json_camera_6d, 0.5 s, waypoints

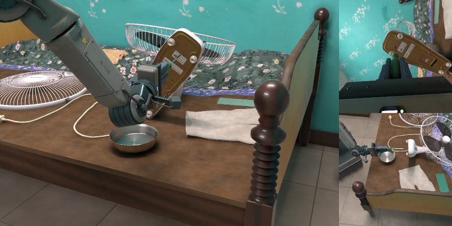R -16 -116 993, 35 -50 79, 1 85 53, 20. Camera 1007, -2 -92 -39
{"arm": {"position": [-0.016, -0.116, 0.993], "rotation": [0.936, 0.178, -0.303, 0.009, 0.850, 0.527], "gripper": 0.020}}

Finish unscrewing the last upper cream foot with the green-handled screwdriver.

{"arm": {"position": [-0.046, -0.139, 0.994], "rotation": [0.416, 0.830, 0.371, -0.828, 0.177, 0.532], "gripper": 0.000}}
